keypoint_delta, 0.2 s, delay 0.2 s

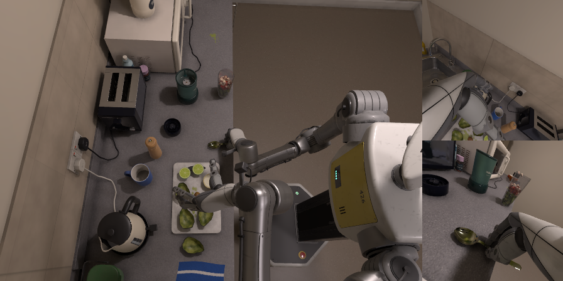R 128 1290 472, -16 99 -1, -7 0 100, 4, tips 17 40 135, 26 60 135, 7 61 135, -10 44 65. L -15 776 187, -40 60 69, 73 -25 64, 104, tips 9 10 133, 25 -112 135, 6 -113 135, -11 -113 131. Camera 2219, 3 94 35, 100 -4 0

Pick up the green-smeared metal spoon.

R500500500500500495500500504t500499500i500501500m500501500r500500501 L500500500
